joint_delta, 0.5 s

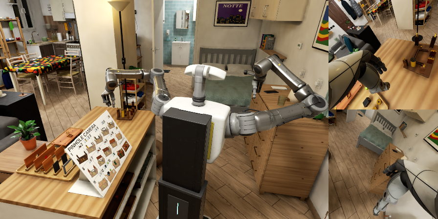R joints 76 71 -30 111 -102 102 -129, 546 -238 327, 0 0 -100, 100 0 0, 104, tips 9 -10 133, 25 112 135, 7 113 135, -11 113 131. L joints 91 46 95 109 -72 -85 -58, 211 713 189, 8 -12 -99, -22 -97 10, 34, tips 14 -25 134, 26 -76 135, 7 -76 136, -11 -43 71. Torso joints 697. Base. Camera -877 -262 808, 81 40 -42, 44 -90 0

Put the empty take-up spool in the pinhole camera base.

L464495489544450563662499t500500500i500500500r500500500 B500500500
